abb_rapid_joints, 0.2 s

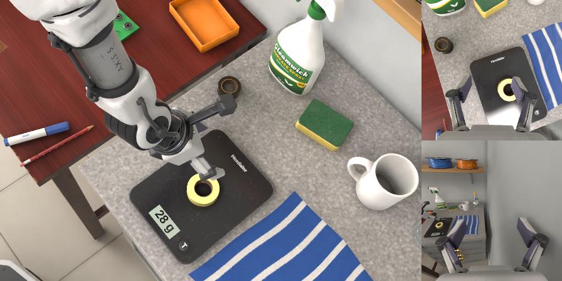R joints 164 24 122 115 -37 17, 605 -219 453, 79 58 -21, 60 -79 9, 96. L joints 126 21 110 -143 -22 144, 595 399 85, 47 20 -86, 40 -91 1, 79. Torso joints 741. Camera 570 84 829, 3 41 -91, 99 9 8
T_ROB_R: MoveAbsJ [163.7,24.0,122.3,115.4,-36.7,16.6], vmax, fine, tool0;
T_ROB_R: g_MoveTo 96.0;
T_ROB_L: MoveAbsJ [125.9,21.3,110.5,-142.7,-22.4,144.2], vmax, fine, tool0;
T_ROB_L: g_MoveTo 78.6;
Set_torso [740.6];

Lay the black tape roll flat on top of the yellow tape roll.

T_ROB_R: MoveAbsJ [163.5,23.8,122.2,115.5,-36.7,16.7], vmax, fine, tool0;
T_ROB_L: MoveAbsJ [127.1,30.0,107.7,-139.2,-24.4,133.6], vmax, fine, tool0;
